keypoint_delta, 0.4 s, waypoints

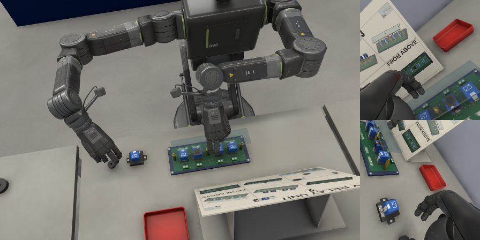R -291 830 410, -1 100 0, 71 1 -70, 40, tips 14 19 125, 24 74 125, 6 74 125, -10 40 66, -22 39 59. L 34 822 435, 0 100 0, -14 0 99, 49, tips 15 -15 124, 23 -78 126, 6 -78 125, -10 -43 56, -22 -41 51. Base. Camera 923, -7 84 53, 100 8 0

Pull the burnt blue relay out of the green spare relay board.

R647489507519500510480500493t500500500i500500500m500500500r500500500l500500499 L640496525502500485498500514t501478496i499512498m499511497r500500500l500500500
